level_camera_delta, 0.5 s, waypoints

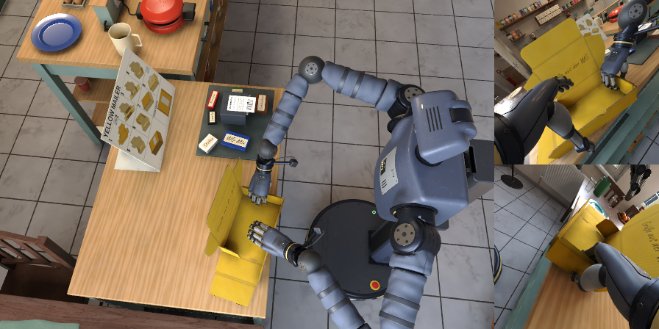R 29 1417 532, 0 100 -1, -25 -1 -97, 3, tips 17 43 122, 22 61 125, 4 61 124, -12 61 120, -28 62 109. L 51 1296 345, -12 95 30, 84 26 -48, 96, tips 15 23 117, 21 -117 117, 4 -117 118, -12 -118 115, -28 -114 95. Base. Camera 2304, -2 90 43, 100 3 0

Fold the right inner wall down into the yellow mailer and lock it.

R488500503500475500497t501520490i499483493m501492496r500500500l500500500 L508495506480515511500t500500500i500500500m500500500l500499500 B500500500
